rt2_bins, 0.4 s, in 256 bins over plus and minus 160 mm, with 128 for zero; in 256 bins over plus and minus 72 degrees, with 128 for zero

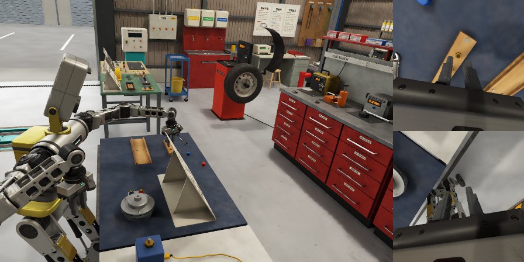R 263 -332 231, 0 0 -100, -35 -94 0, 29. L 466 530 64, 0 0 -100, -79 -61 0, 22. Base. Camera 657 -1073 886, -2 91 -41, 100 5 6

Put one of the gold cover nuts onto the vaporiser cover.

0 128 128 128 128 128 128 187 128 128 119 128 128 128 203 128 128 128
